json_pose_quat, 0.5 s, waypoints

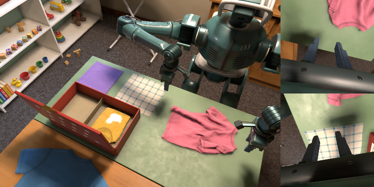R 321 -219 132, -1 0 -100, 100 -1 -1, 36. L 496 179 141, 0 -1 -100, -100 1 0, 36. Base. Camera 993 -67 946, -56 -25 -79, -40 92 -1
{"right": {"position": [0.321, -0.219, 0.132], "rotation": [0.001, -0.711, -0.703, 0.003], "gripper": 0.036}, "left": {"position": [0.496, 0.179, 0.141], "rotation": [0.002, 0.702, -0.712, 0.002], "gripper": 0.036}, "base": [0.000, 0.000, 0.000]}

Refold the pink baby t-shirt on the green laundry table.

{"right": {"position": [0.336, -0.178, 0.109], "rotation": [0.018, -0.712, -0.702, -0.011]}, "left": {"position": [0.341, 0.076, 0.115], "rotation": [0.003, 0.818, -0.575, 0.001]}}
